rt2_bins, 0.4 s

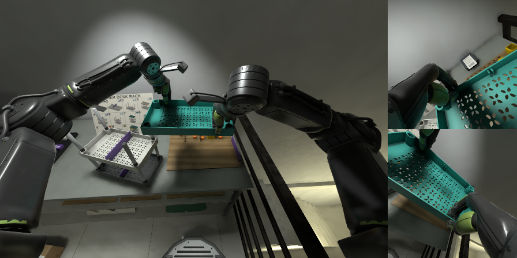R 428 -83 386, 0 0 -100, 100 0 0, 0, tips 16 39 124, 24 52 125, 7 52 125, -10 43 56, -22 42 51. L 611 117 387, 0 0 -100, -100 0 0, 0, tips 14 -39 124, 24 -52 125, 6 -52 125, -10 -43 56, -22 -42 51. Base. Head 0 43. Camera 108 -3 688, 73 0 -68, 0 -100 0

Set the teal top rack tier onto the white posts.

0 128 129 128 128 128 128 254 128 128 128 128 128 128 128 128 128 128 128 128 128 128 128 128 129 128 128 128 128 254 128 128 128 128 128 128 128 128 128 128 128 128 128 128 128 122 207 117 128 128
